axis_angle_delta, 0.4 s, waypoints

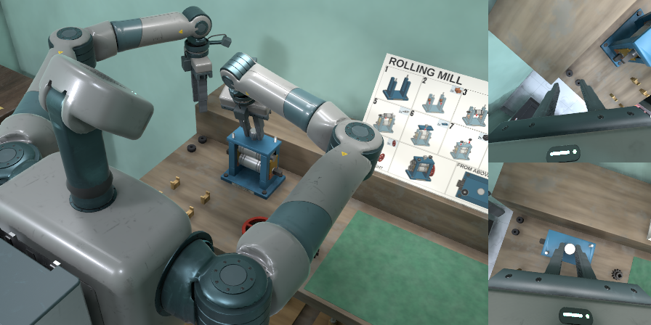R 688 105 170, 37 5 -93, 15 -99 1, 27. L 749 338 150, 0 0 -100, -59 -81 0, 52. Base. Camera -285 -490 1008, 65 42 -64, 55 -84 1

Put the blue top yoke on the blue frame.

right position: 0.0 0.0 0.0; rotation: 0.61 0.59 -0.53 0.3; gripper: 4.3
left position: -0.9 0.0 -0.8; rotation: -0.01 0.01 1.00 3.3
base: 0.0 0.0 0.0
